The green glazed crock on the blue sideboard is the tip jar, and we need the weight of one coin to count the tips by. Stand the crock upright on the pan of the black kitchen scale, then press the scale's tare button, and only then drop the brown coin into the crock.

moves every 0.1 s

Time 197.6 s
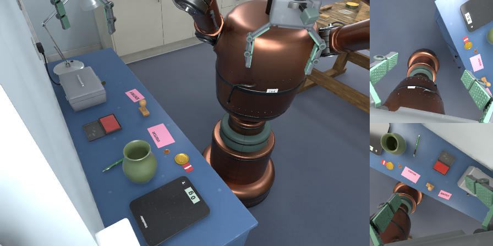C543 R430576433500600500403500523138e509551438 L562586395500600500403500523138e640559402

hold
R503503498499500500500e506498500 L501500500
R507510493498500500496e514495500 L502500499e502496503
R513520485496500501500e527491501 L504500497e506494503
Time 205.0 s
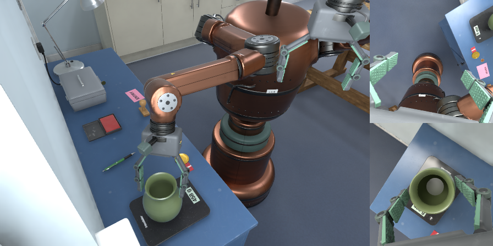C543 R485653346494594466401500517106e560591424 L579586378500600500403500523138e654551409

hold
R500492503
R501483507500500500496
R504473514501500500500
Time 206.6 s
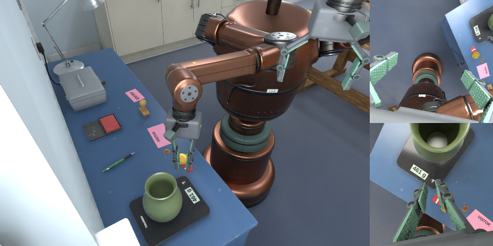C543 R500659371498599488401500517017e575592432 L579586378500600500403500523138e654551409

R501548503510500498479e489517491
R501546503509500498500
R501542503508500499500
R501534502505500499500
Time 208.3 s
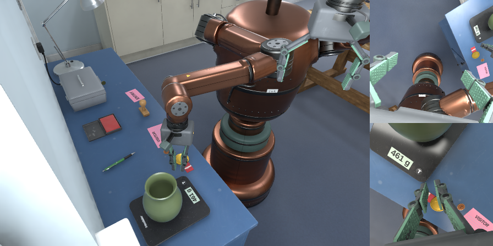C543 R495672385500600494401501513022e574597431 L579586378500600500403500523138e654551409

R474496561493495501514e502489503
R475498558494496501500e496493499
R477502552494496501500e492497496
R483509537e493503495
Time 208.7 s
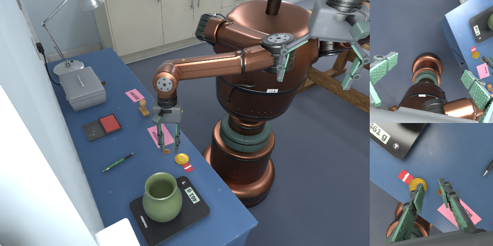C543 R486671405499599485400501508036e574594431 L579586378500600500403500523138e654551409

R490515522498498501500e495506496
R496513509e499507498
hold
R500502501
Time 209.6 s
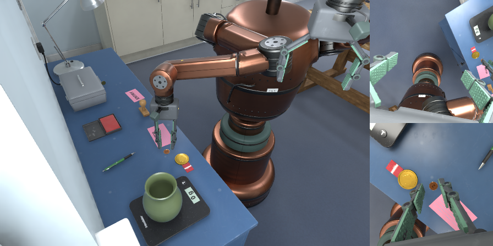C543 R484676410499598483400500506036e572596430 L579586378500600500403500523138e654551409

R500520501
R499520501
R499516501
R500514501
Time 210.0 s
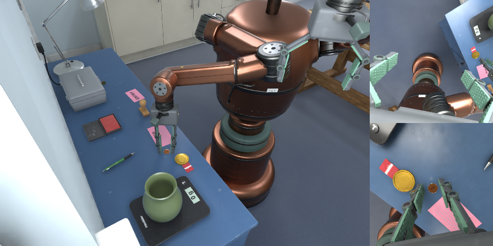C543 R483683410499599483400500506036e572600429 L579586378500600500403500523138e654551409

R500509500
hold
hold
R500501500500500500490
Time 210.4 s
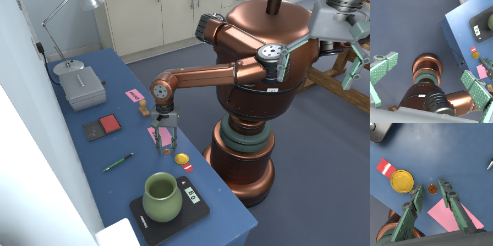C543 R483685411499599483400500506036e572602429 L579586378500600500403500523138e654551409

R500501500500500500490
R500501500500500500490
R500501500500500500489
R500501500
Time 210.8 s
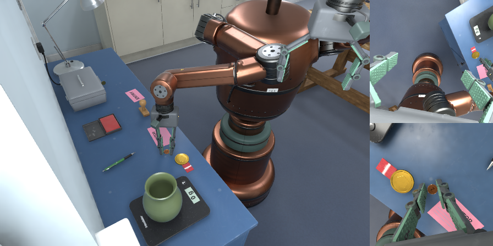C543 R483685410499599483400500506024e572602429 L579586378500600500403500523138e654551409

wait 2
R500501500500500500497
R500498500
R500493500
R500484500
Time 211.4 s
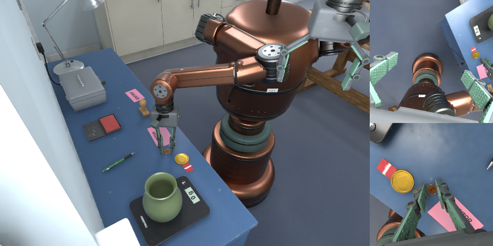C543 R483684410499599483400500506023e572601429 L579586378500600500403500523138e654551409

R500475500
R500472501
R500474500e502481503
R500481500
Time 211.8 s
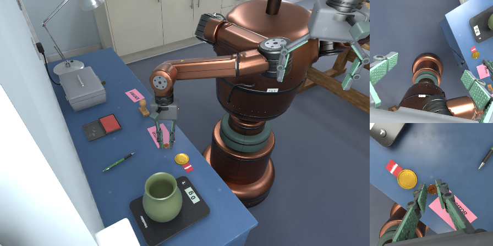C543 R483675410499599483400500506023e572597430 L579586378500600500403500523138e654551409

R500489500
hold
hold
hold
R500494494499501500500
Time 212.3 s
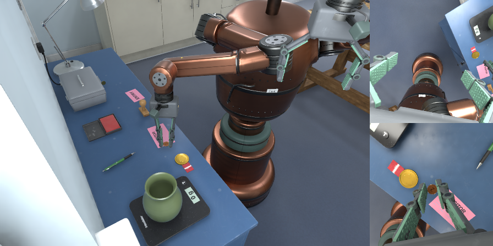C543 R483673410499599483400500506023e572594430 L579586378500600500403500523138e654551409

R500488488498501500500
R500477477497502500500
R501471470496502500500
R501463461495503501500
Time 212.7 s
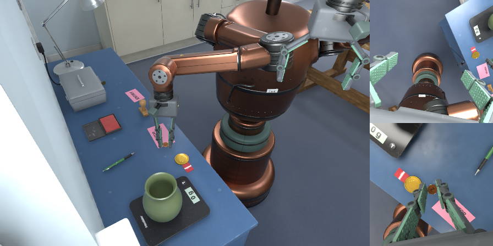C543 R484667404499598480400500508023e573591431 L579586378500600500403500523138e654551409

R501459457494503501500
R501456454493504501500e500481504
R501456453493504501500e495480503
R501456452493504501500
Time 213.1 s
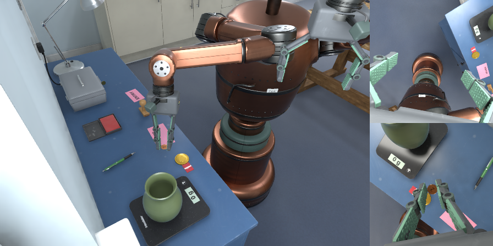C543 R484653389496596474401500512023e572585432 L579586378500600500403500523138e654551409

R501458452494503501500
R501464448494503501500
R501472445495502500500
R501483440
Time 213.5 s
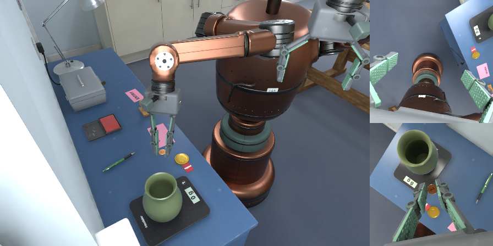C543 R485640371494595468401500516023e569582431 L579586378500600500403500523138e655551409

R501491439e476500489
R501502444e477504489
R501510453
R501516469
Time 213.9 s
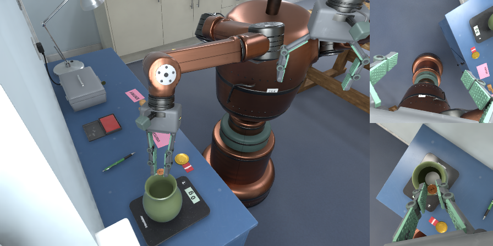C543 R485639352495594468401500516023e561582427 L579586378500600500403500523138e654551409

R501518483
R500513494
hold
hold
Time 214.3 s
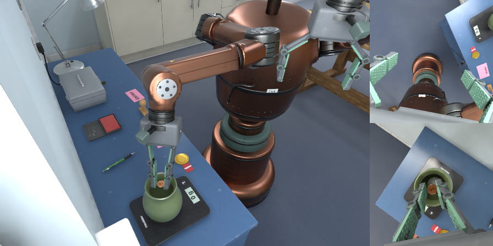C543 R486644347495594467401500516023e559585426 L579586378500600500403500523138e654551409

R500500501
hold
R500500501500501500510
hold
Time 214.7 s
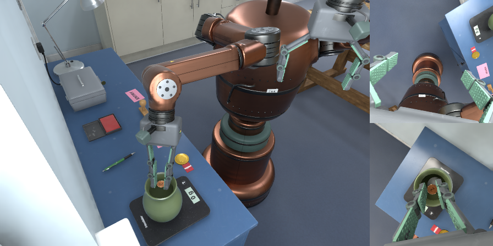C543 R486644347495594466401500516025e559585426 L579586378500600500403500523138e654551409

hold
R500499500
R501498500
R500492500
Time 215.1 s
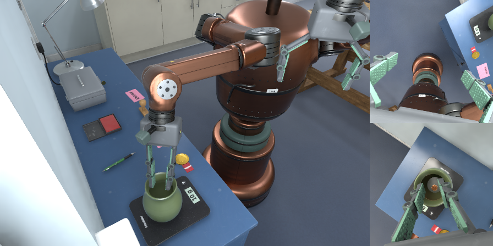C543 R486644347494594467401500517033e559585426 L579586378500600500403500523138e654551409

R500484502500500500505
R497475506
R495470512500500500516
R490470520
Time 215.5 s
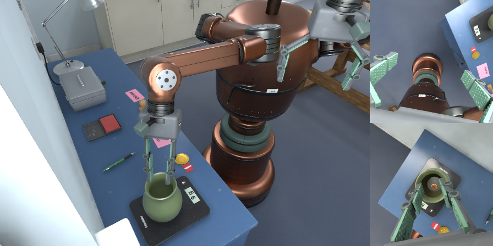C543 R485637349494594467401500517042e559582426 L579586378500600500403500523138e654551409

R487473526500500500522
R485477531
R484480532500500500512
R486483529e498484505
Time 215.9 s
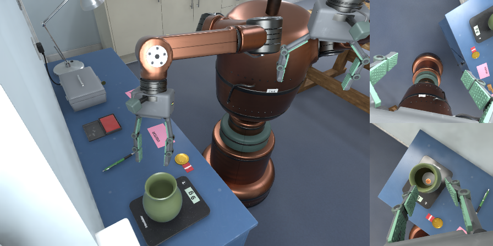C543 R480629358494594466401500517067e559577428 L579586378500600500403500523138e654551409

R489487523
R494492513
R497496506
hold
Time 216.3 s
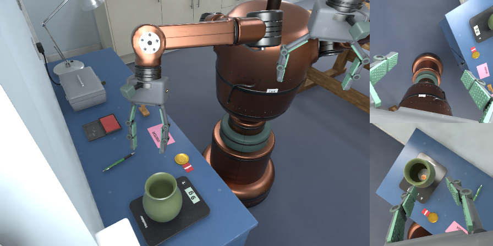C543 R477625364494594466401500517070e559574430 L579586378500600500403500523138e654551409

hold
hold
hold
hold
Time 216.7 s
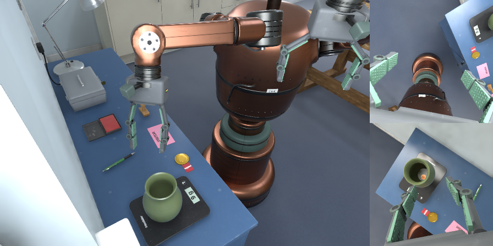C543 R477625364494594466401500517070e559573430 L579586378500600500403500523138e654551409

hold
hold
hold
hold
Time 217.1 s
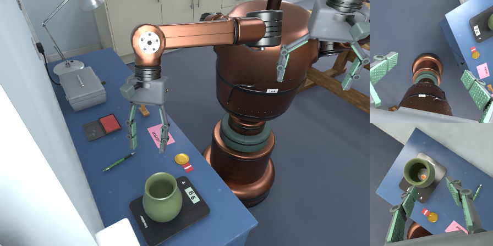C543 R477625364494594466401500517070e559573430 L579586378500600500403500523138e654551409

done
